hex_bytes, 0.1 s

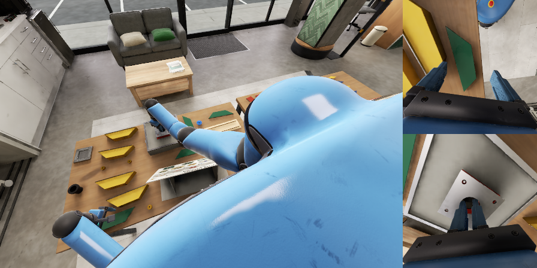R -272 758 535, 0 100 0, -45 0 -89, 14. L -446 766 -7, 0 100 0, -1 0 -100, 94. Base. Camera 854, 0 84 54, 100 0 0

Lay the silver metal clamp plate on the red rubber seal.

7FF808821800800800CEF800800800800800800000800800800
